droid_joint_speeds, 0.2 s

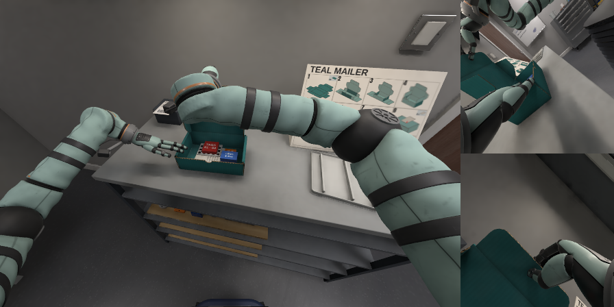R joints 107 26 -67 88 51 -113 120, 654 48 1079, 68 -7 -73, 73 -8 68, 0, tips 15 36 102, 20 46 105, 5 45 107. L joints 58 53 -22 75 137 -101 -34, 581 235 868, 2 -23 -97, -7 97 -23, 25, tips 47 -87 62, 23 -120 81, 4 -129 85. Torso joints 156. Base. Head 0 31. Camera 207 -1 1270, 70 0 -71, 0 -100 0

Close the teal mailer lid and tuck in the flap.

[-0.04, -0.01, -0.12, -0.05, -0.29, 0.11, 0.08, 1.00, 0.000, 0.000, 0.000, 0.000, 0.000, 0.000, 0.000, 0.000, 0.000, 0.01, 0.00, 0.00, -0.01, 0.00, 0.00, 0.00, 0.88, 0.000, 0.000, 0.000, 0.000, 0.000, 0.000, 0.000, 0.005, 0.001, 0.000, 0.000, 0.000, 0.00, 0.00, 0.00]
